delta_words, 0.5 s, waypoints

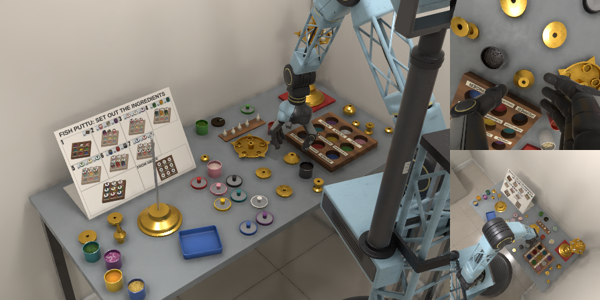R 244 1204 1536, 0 100 -1, -92 0 39, 68, tips 0 -47 176, 30 44 178, 0 44 178, -30 44 178. Base. Camera 1284, 0 63 78, 100 0 0

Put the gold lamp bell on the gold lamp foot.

R right 1 down 30 open 1t500500500i500500500m500500500r500500500 B500500500
